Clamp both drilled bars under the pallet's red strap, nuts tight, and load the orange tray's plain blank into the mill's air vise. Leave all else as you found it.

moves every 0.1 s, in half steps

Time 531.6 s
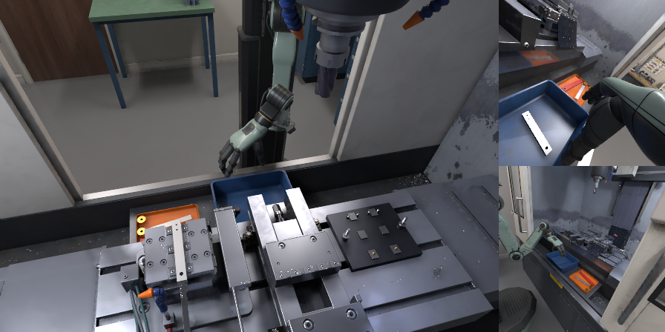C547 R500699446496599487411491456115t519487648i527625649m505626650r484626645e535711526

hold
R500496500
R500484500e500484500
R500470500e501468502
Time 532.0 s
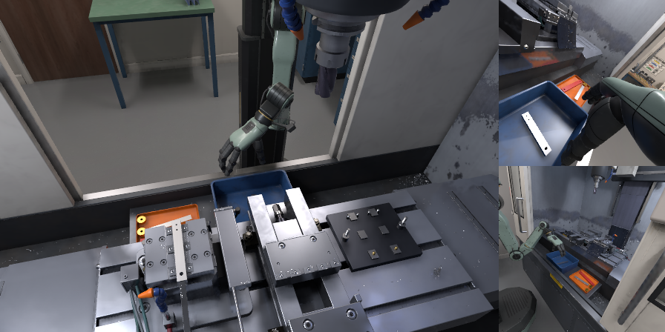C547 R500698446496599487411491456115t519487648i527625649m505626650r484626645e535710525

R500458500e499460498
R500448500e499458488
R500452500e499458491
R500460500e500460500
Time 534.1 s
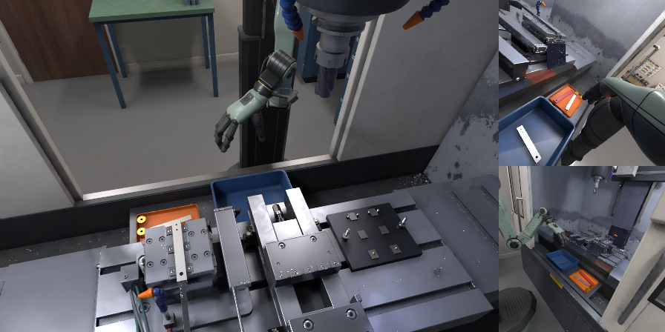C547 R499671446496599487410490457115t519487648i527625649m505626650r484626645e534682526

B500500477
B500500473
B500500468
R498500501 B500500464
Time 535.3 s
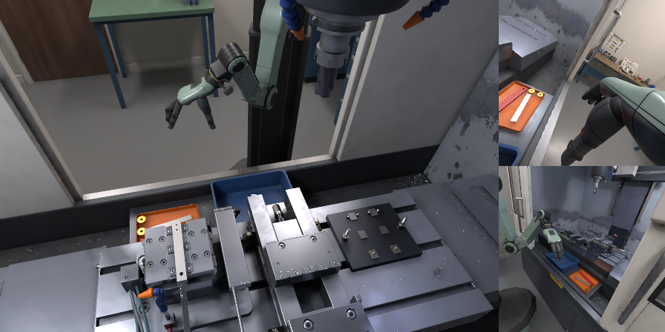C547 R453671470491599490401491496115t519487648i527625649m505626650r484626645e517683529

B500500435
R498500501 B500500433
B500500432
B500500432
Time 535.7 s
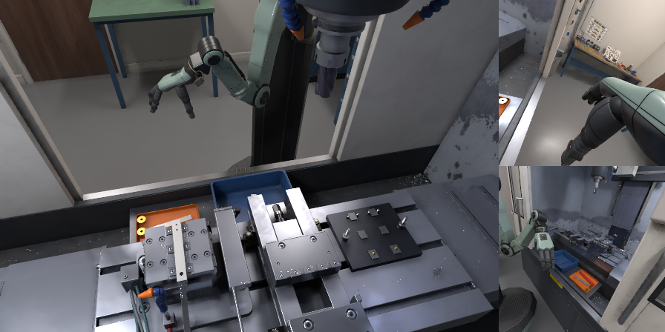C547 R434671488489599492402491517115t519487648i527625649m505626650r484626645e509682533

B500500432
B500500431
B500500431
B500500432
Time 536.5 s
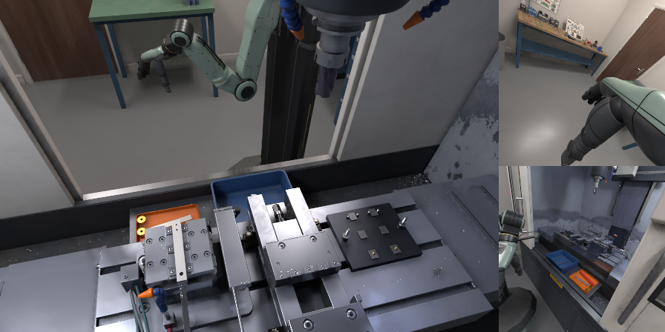C547 R410671535487599497417491555115t519487648i527625649m505626650r484626645e497683545

B500500441
B500500445
B500500448
B500500451
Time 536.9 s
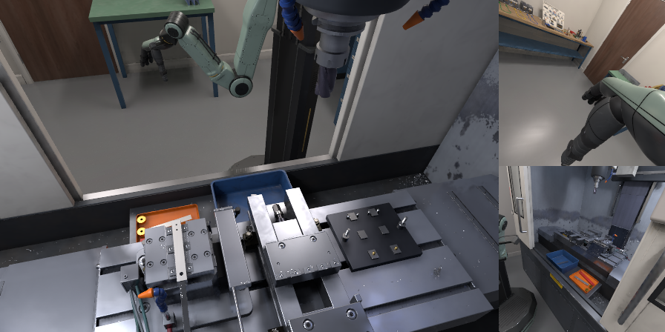C547 R407671557487599499428491569115t519487648i527625649m505626650r484626645e494683552

B500500454
B500500459
R501500497 B500500463
B500500467
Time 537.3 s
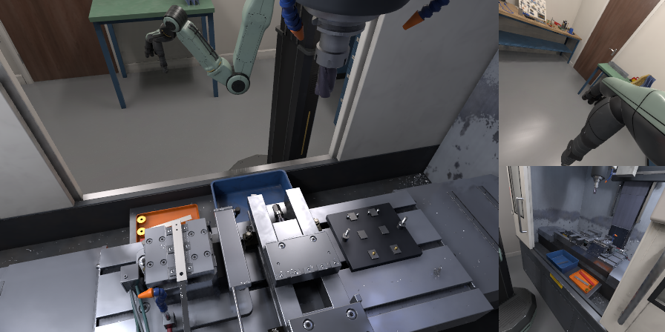C547 R406671573487599501438491578115t519487648i527625649m505626650r484626645e492683557

B500500472
B500500477
B500500482
R499498498 B500500487
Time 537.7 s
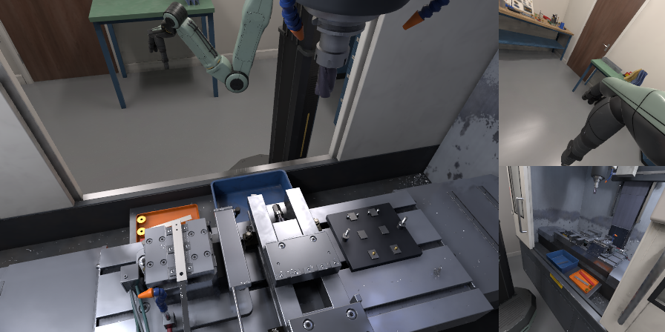C547 R407671583487599502444491582115t519487648i527625649m505626650r484626645e491683560

B500500492
hold
B501500504
B502500512
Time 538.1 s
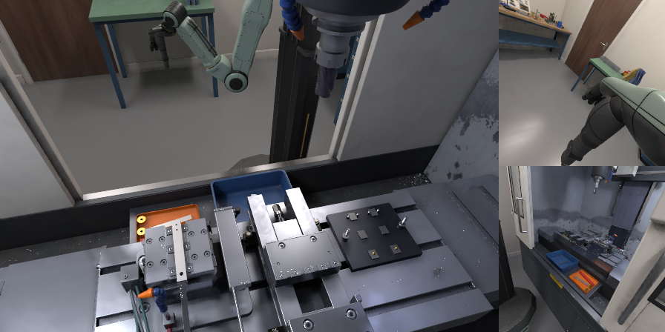C547 R407671584487599502445491583115t519487648i527625649m505626650r484626645e491682560

B504500521
B505500529
R501500497 B507500536
R501500497 B508500542
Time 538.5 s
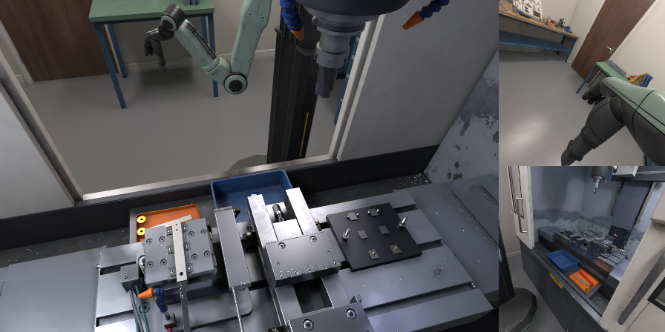C547 R404670572487599501438491578115t519487648i527625649m505626650r484626645e489682556

B509500548
B510500553
B512501558
B512501561
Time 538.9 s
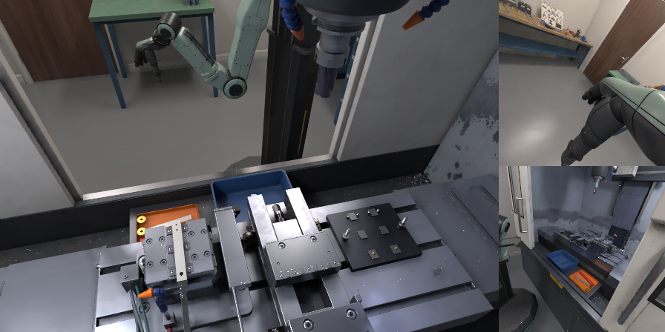C547 R401670550486599499426491567115t519487648i527625649m505626650r484626645e488682547

B512501563
R502500499 B513501564
B513501565
B512501564
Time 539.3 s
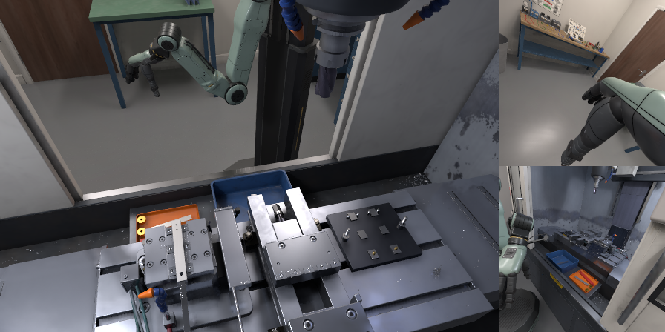C547 R402671521487599497414491551115t519487648i527625649m505626650r484626645e488682536

B512501563
R500500500 B512501560
B511501556
B510501550
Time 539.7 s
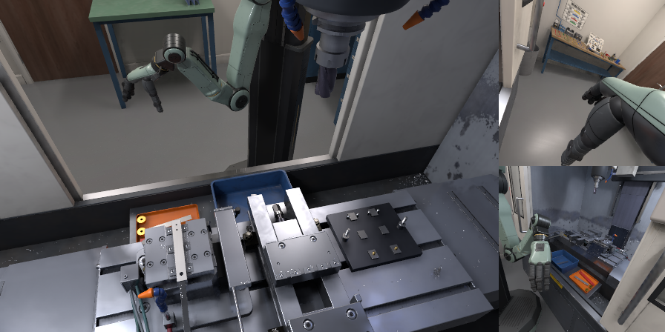C547 R409671495488599494406490534115t519487648i527625649m505626650r484626645e490682526

B509501545
B507500539
B506500532
R499498503 B505500525
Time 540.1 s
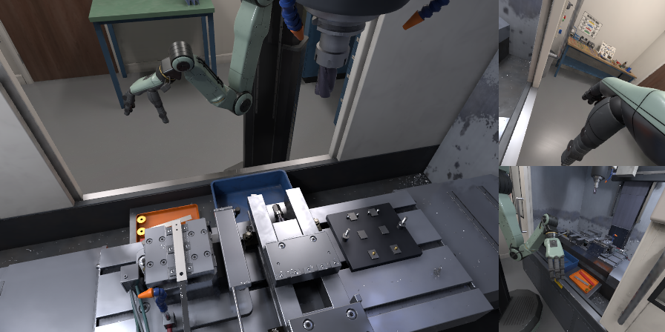C547 R416671479489599493403490522115t519487648i527625649m505626650r484626645e492682520

B503500517
R498500501 B502500509
R499500503
hold
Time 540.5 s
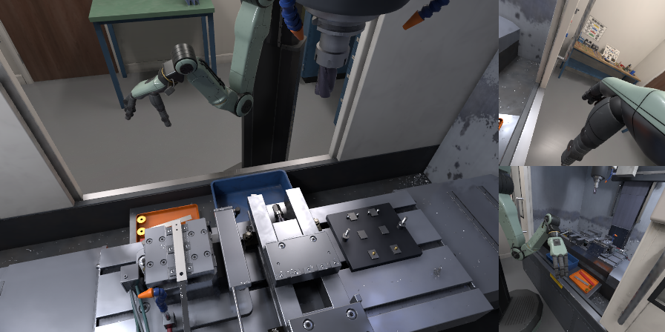C547 R418671475489599492402490519115t519487648i527625649m505626650r484626645e493682518

hold
hold
Rm500499500
Ri498500500m500482500r500490501
Ri495500500m500452485r500456495
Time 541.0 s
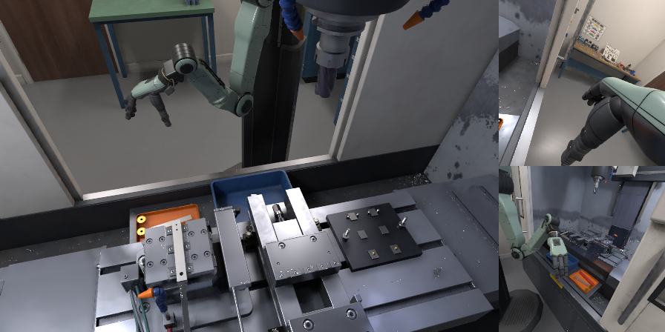C547 R417671475489599492402491519113t519487648i526625649m505613650r484619646e493682518

Ri493500499m502436458r502427464
Rm503451444r503439441
Rm503478458r503471448
Rr501496472
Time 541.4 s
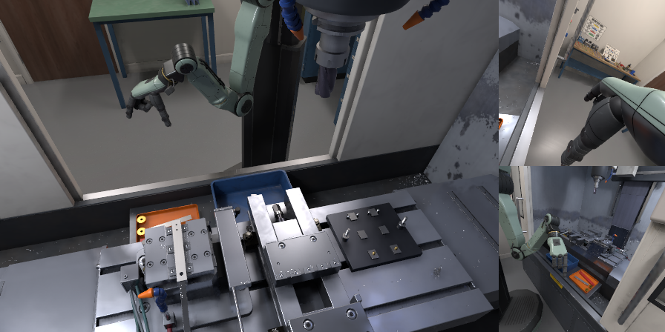C547 R417671475489599492402490519083t520487647i520625648m508553592r487548588e493682518

Rr500500490
Rr500500495
Rr500500497
hold
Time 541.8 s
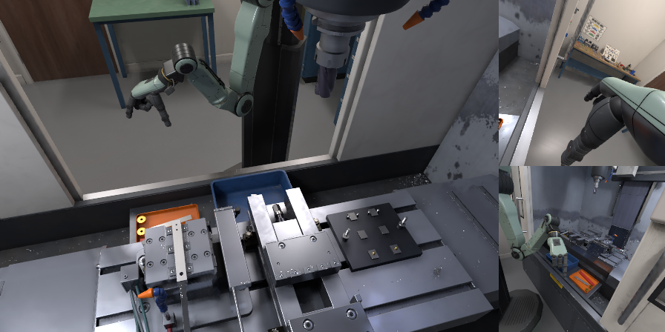C547 R417671475489599492402490519083t520487647i520625648m508553590r487548580e493682518

R505498494501496502500t500503501i500490502
R514496485501492504500t500507501i500487502
R527492472500486510500t500510501i500486501
R540490460499478513500t500510500i500489500
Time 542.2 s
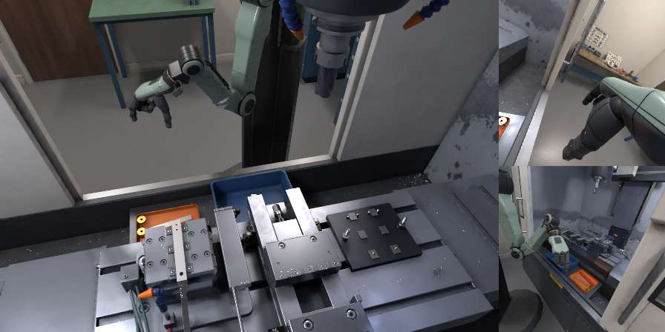C547 R421669470484598492402485510066t520496649i520610650m508553590r486548580e495683519

R549486452499472516500t500510500i500489499
R553484446495470518500t500510500i500489494
R555486443494468519500t500510500i500490488
R557486441492468517500t500510496i501491484
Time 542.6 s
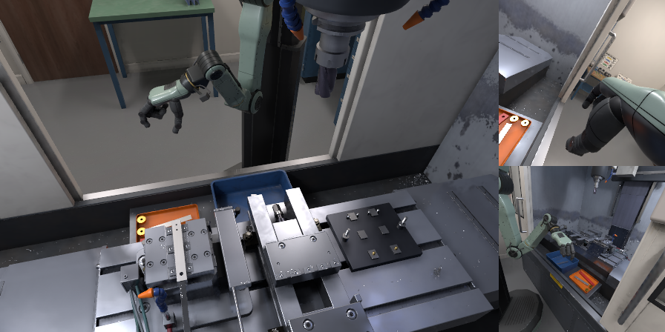C547 R433666457473595485405471488046t520509649i520594640m508553590r486548580e503684524

R557486441491468516500t500511489i502492487
R556484440491466516500t501510484i502491493
R557484441490466517500t502509484i502491498
R557484441487466516500t502508490i501497499
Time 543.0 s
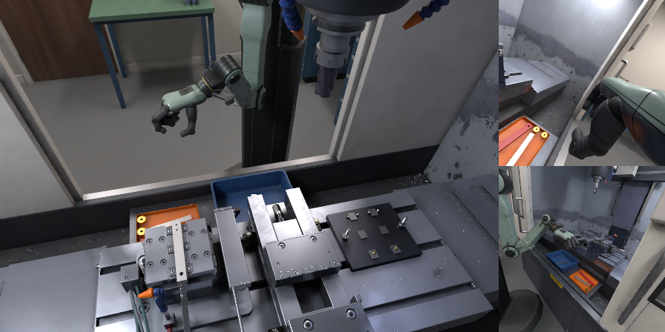C547 R445662443466590471415458467026t522522631i523583631m508553590r486548580e507685530

R557486441487466514500t501509496i500497500
R557486441486466512500t499500502i500498499m500500499
R558486443486466512500t499504501i501491497m500500497r500500498
R556484447488466511500t500497499i500499500m499500500r501500500
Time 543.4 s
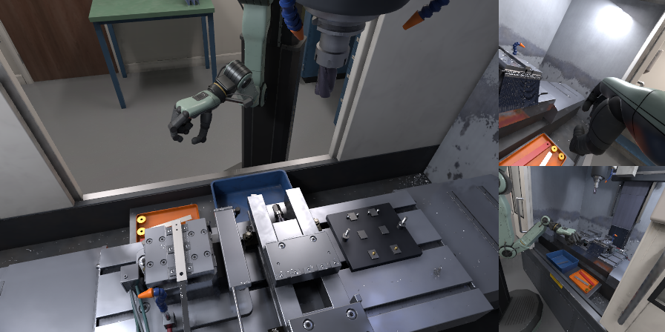C547 R456658431466584457429447454020t521527631i523580629m508553589r486548579e509685535

R555484453491464508500t501501498r500500501
R554484455493462507500t501504499m500500501r500500501
R553486461495462506500t501507498i501495498m500500499r500500499
R551486468499462506500t500501500i500501500m501500500r499500500
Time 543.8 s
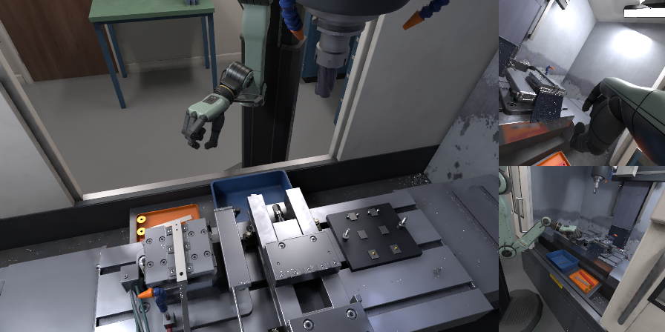C547 R469655421474580445447441439016t522531629i523579630m508553589r487548580e509685536

R548484472502462506500t500499500i500501501r500500501
R547484477503462505500t500500501m500500501r500500501
R546486483508462504500
R543488485509462506500
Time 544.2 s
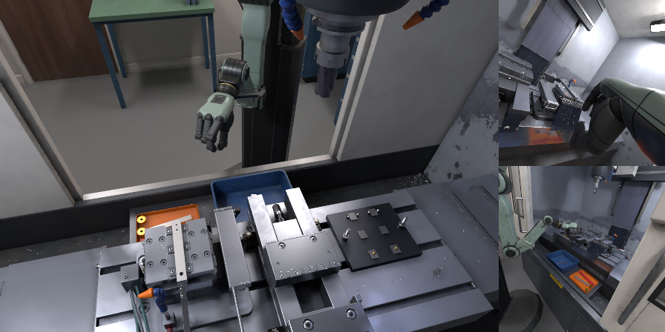C547 R480652415486581443470442425016t522531629i523581631m508553590r487548580e508685530

R541488489510464508500
R540488492513464508500
R542486493511464509500
R542488493511466509500
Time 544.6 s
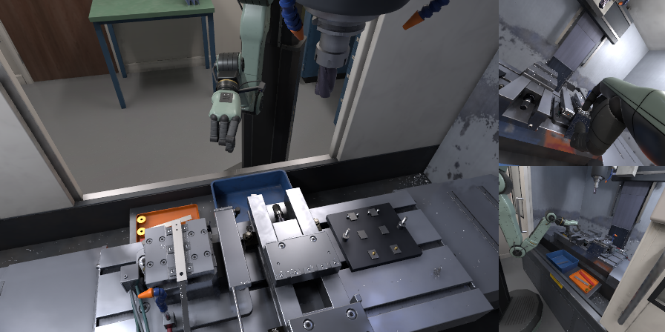C547 R491649413496585448499448415016t522532629i523581631m508553590r487548580e505684520

R543488492511466509500
R543488492511464512500
R543486492509464513500
R543486492508466512500
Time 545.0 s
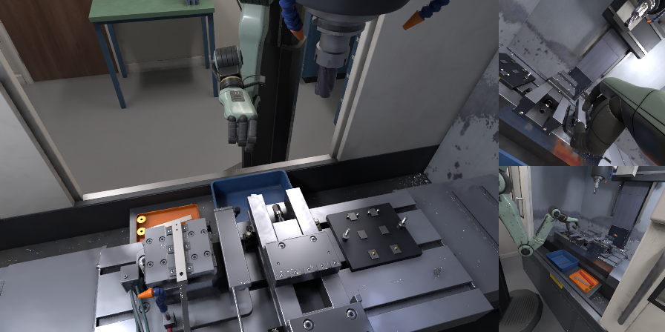C547 R501646412500589454527455415016t522532629i523581631m508553590r487548580e501681508

R542488493506466513500
R537488494506470513500
R531490496504476509500
R522494497502482506500
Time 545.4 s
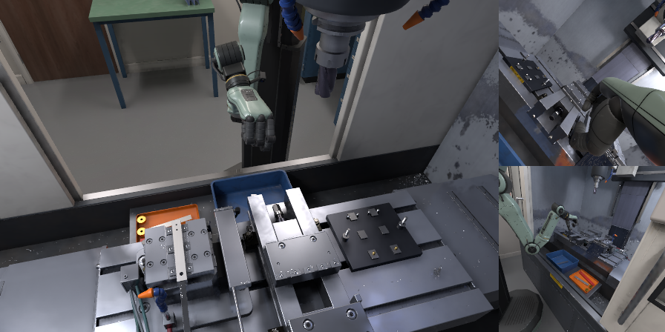C547 R509644410501590457548462421016t522532629i523581631m508553590r487548580e500678498

R513496498502488503500
hold
hold
hold
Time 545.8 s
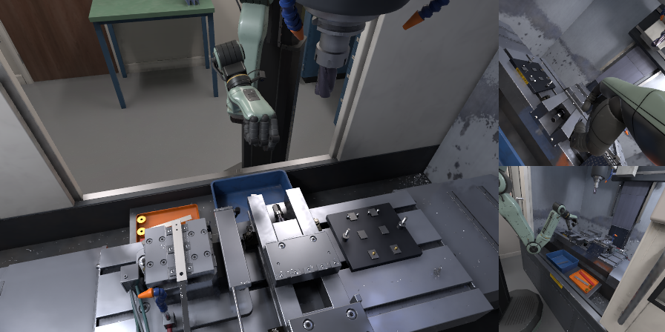C547 R510644410502591458551463422016t522532629i523581631m508553590r487548580e499677496

R501510504499494503500
R500522510497488507500
R497534517496482512500
R497546524496476515500
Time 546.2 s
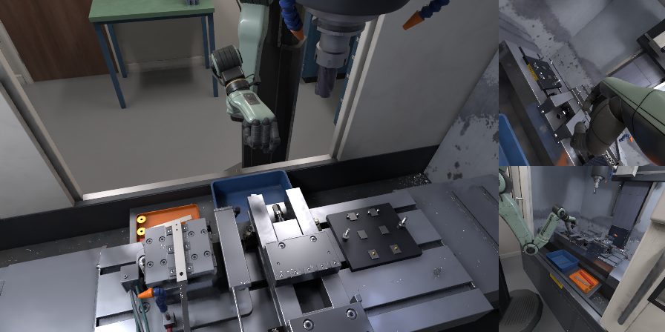C547 R510650413500590456562465429016t522532629i523581631m508553590r487548580e500679500

R497554527496472515500
R497560527495470518500
R498564528494468519500
R498568528494466516500
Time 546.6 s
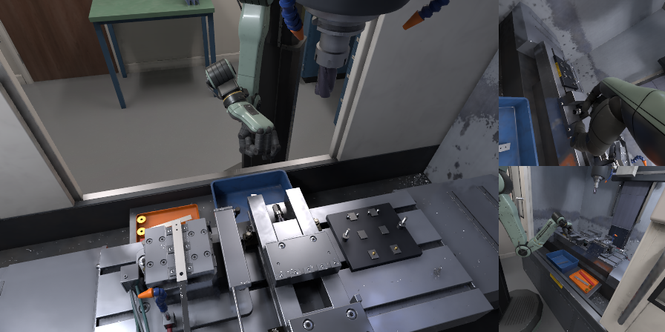C547 R510664419499588452581473448016t522532629i523581631m508553590r487548580e501682512

R497580527496466515500
R497590524500468514500
R498598518511470512500
R500602510520474511500
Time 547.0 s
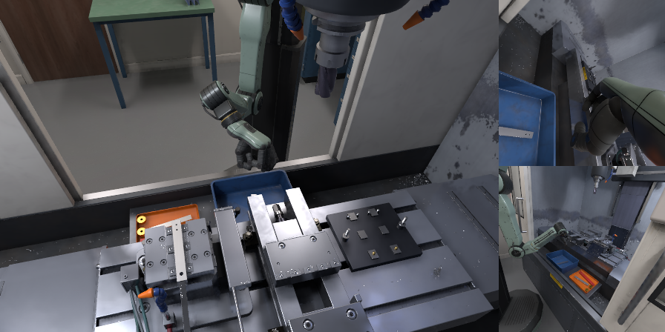C547 R509684424502590456593482468016t522532629i523581631m508553590r487548580e504684521

R503598501527480508500
R504590492533486509500
R505586489535488508500
R505584489535486508500
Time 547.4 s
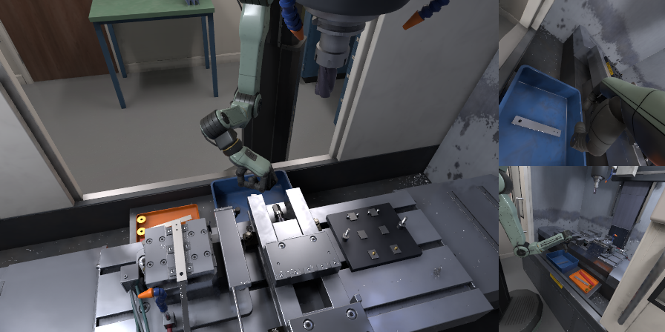C547 R510706423501598479597494477016t522532629i523581631m508553590r487548580e502683515

R504582492531480506500
R501578494527476503500
R501570497521476502500
R502560499516476501500
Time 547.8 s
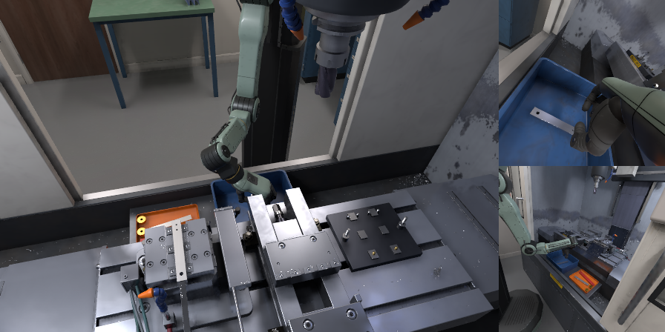C547 R511723423500600498600500495016t522532629i523581631m508553590r487548580e501680503

R502544499513480501500
R500528500508488502500
R500514500503494501500
hold
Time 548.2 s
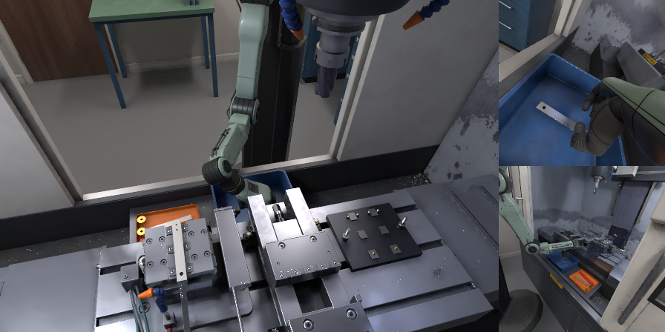C547 R511728423500600504600500504016t522532629i523581631m508553590r487548580e500678498

hold
R500516500
R500534500
R498550501
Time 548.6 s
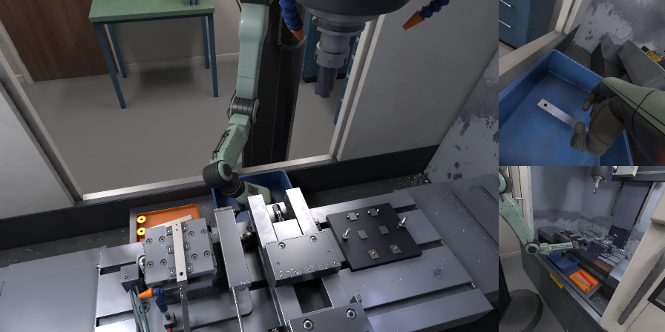C547 R511733423500600504600500504016t522532629i523581631m508553590r487548580e500678498

R497556499
R498550501
R500536500
R500518500
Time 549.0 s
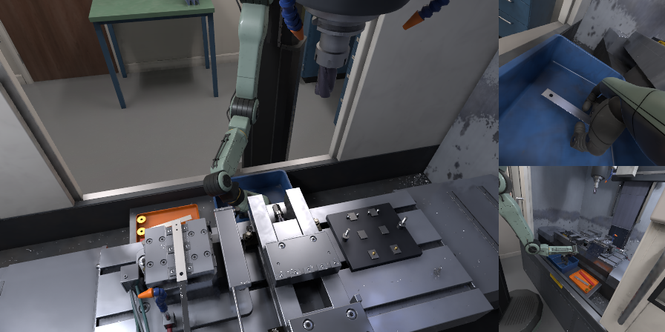C547 R510743423500600504600500504016t522532629i523581631m508553590r487548580e500678498

hold
hold
Rt500502500i500498500
Rt500505500i501495500
hold
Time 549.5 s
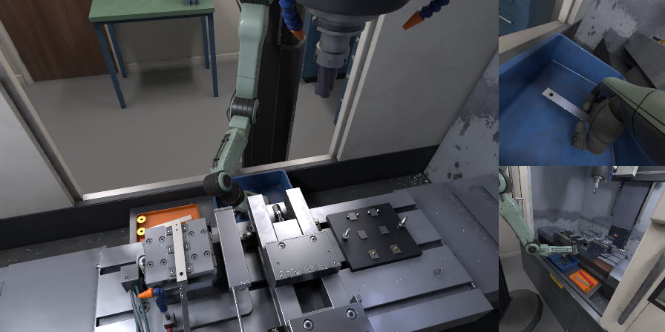C547 R510743423500600504600500504011t522535629i524577631m508553590r487548580e500678498

Ri501495500
Rt500502500i500495500
Ri500495500
Rt500498499i500499499
Rt500503497i500496497m500500498r500500498
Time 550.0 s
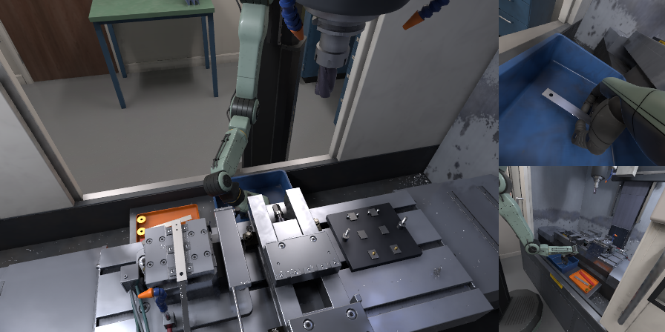C547 R510743423500600503600500504008t522536629i524573631m508553590r487548580e500678498

Rt501509496i502492495m500499496r500500496
Rt501512495i502489495
Rm500500496r500500496
R500498500t501512496i502488495m500500496r500500497
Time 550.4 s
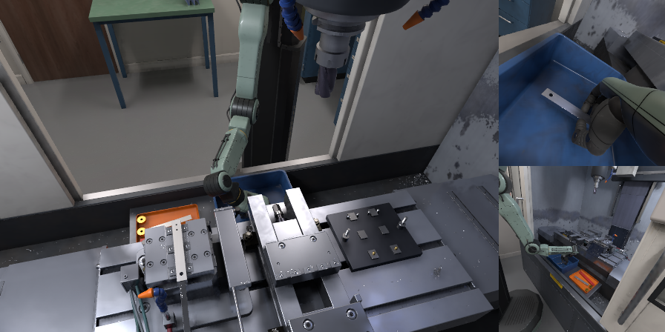C547 R510743423500600504600500504005t522538628i524572630m508552585r487548576e500678498

R500486500t501512495i502487494m500500496r500500497
R500470500m500500496r500501497
R500454500497504499500m500500496r500501497
R500442500494510499500
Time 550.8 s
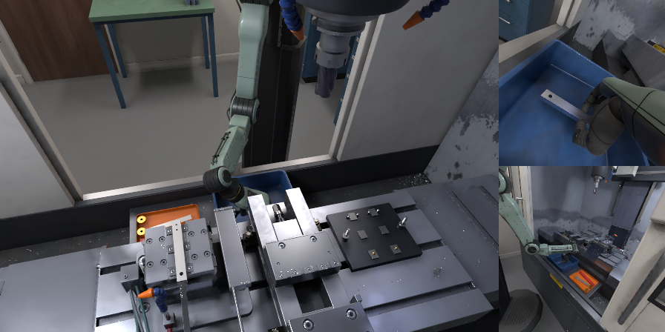C547 R510737423500600502600500502005t522538628i524572631m508552580r487549572e500678499

R498434501490518500500m500500497r500501497
R498432501488522501500
R501440502488522501500m500501498r500501498
R501450502491518501500m500502498r500501498
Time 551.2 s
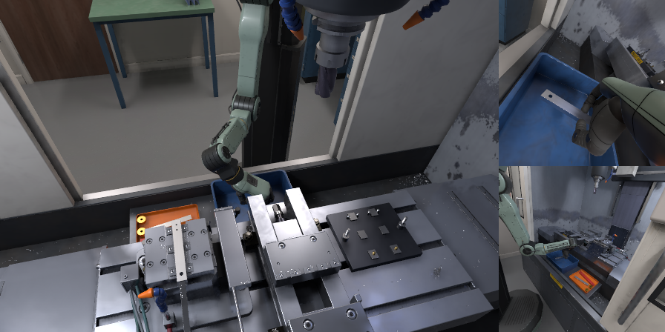C547 R510723423499600494599500487005t522538628i524572631m508552577r487550569e501681507

R500464500493514500500
R499476498496510501500
R500488500
hold
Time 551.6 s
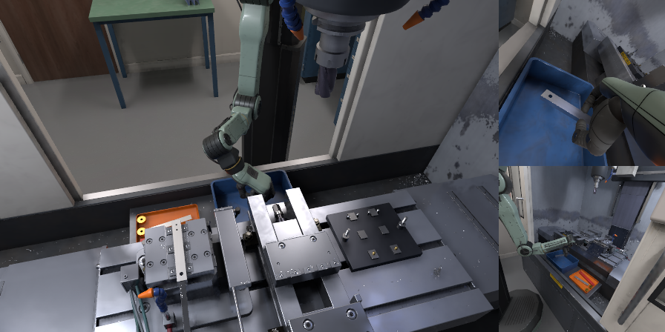C547 R510717423498599490598500479006t522538628i524572631m508554575r487551567e502682510

R500500500500500500500
hold
R500498500
R503486501498504497500
R507472503497510492500
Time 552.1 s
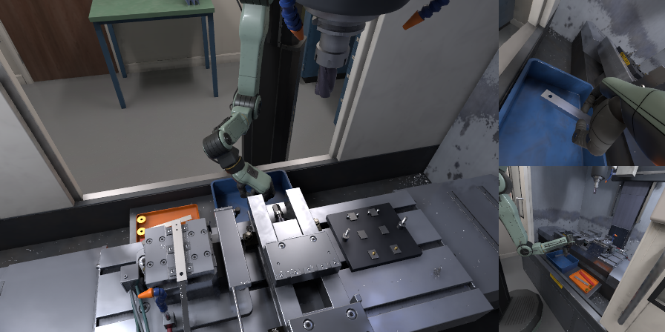C547 R510717423498599490598500479006t522538628i524572631m508554575r487551567e502682510

R512458504496518488500
R515444504494522485500
R519434506490524482500
R522430507489528481500
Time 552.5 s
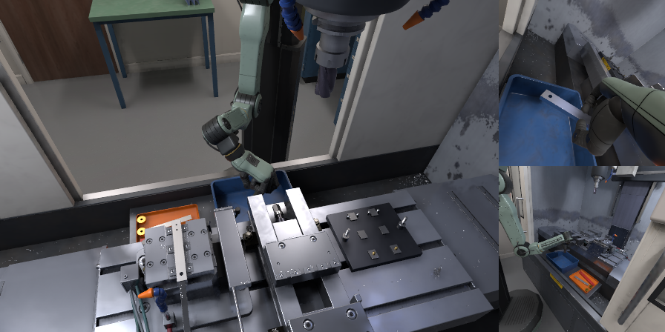C547 R513706423506599485593489465006t522538628i524572631m508554575r487551567e503683516

R522426507488528482500
R521426505488528482500
R522430504488530482500
R523432506487532485500
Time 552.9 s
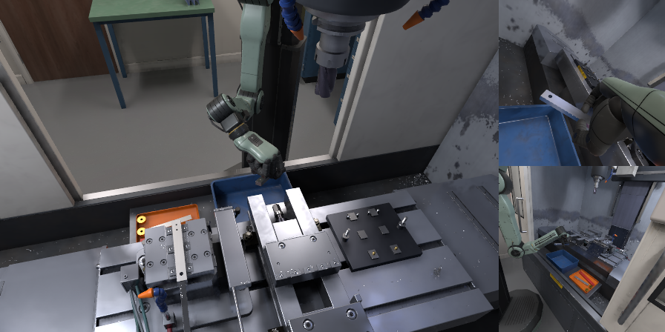C547 R519689424515595473581473448006t522538628i524572631m508554575r487551567e506684524

R525440505490532485500
R528446502493532486500
R529452500495532489500
R529460497498534489500
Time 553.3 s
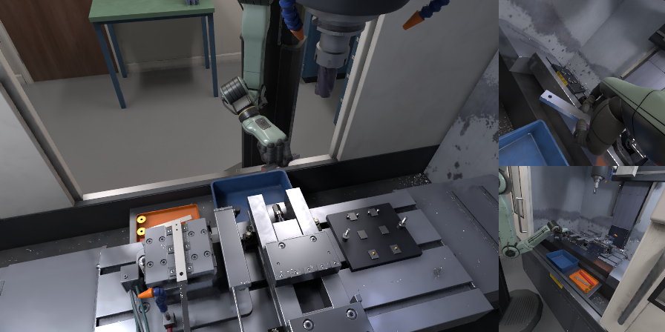C547 R525675424516591462559461430006t522538628i524572631m508554575r487551567e508685531

R529470497502534489500
R529476497505534489500
R529482497506534491500
R530486494508534490500
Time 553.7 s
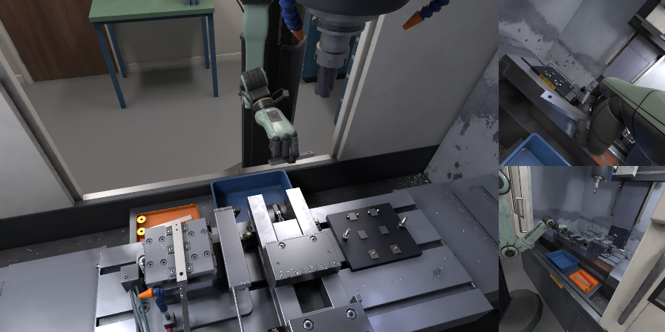C547 R532669423512591461535460416006t522538628i524572631m508554575r487551567e509685534

R530488494508532487500
R530490494507532485500
R530490494507532485500
R532490493508532487500
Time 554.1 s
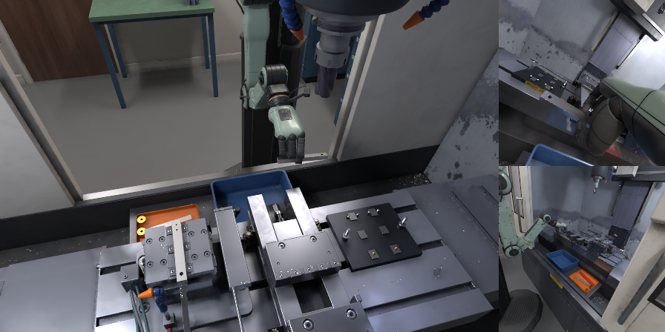C547 R538667422513592464508463408006t522538628i524572631m508554575r487551567e510685530

R532490493505532487500
R532492493504532485500
R530490494504532485500
R530490494504532485500
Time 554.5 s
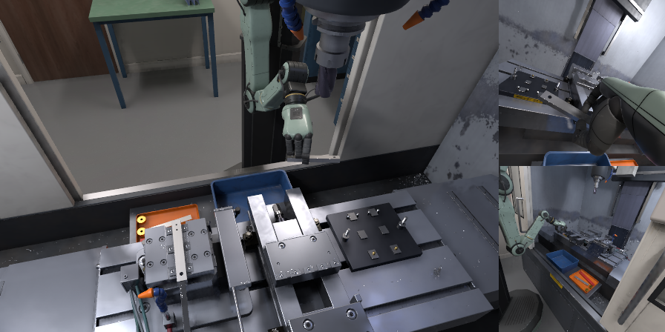C547 R544665420514592464484466407006t522538628i524572631m508554575r487551567e514684524

R532490493501532484500
R533490495501532484500
R533490495500532486500
R532490493500532486500
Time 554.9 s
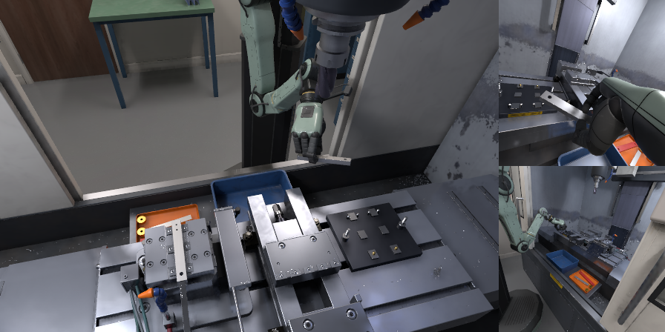C547 R551663418515591461457471414006t522538628i524572631m508554575r487551567e520683518

R532490490500534486500
R533492485500534486500
R536498475502532489500
R538500464504534492500
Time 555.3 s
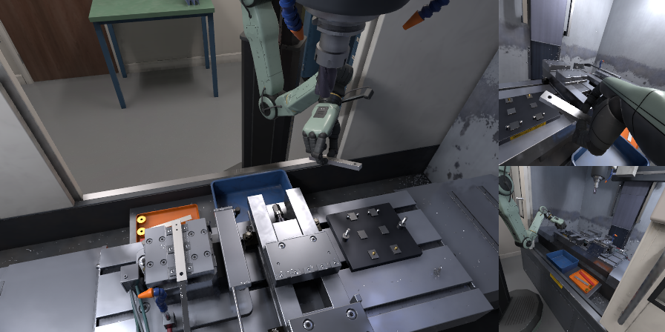C547 R559661415515589457434476429006t522538628i524572631m508554575r487551567e530680510

R539504451507534495500
R542510442509532496500
R538512435515530497500
R531514432516526499500
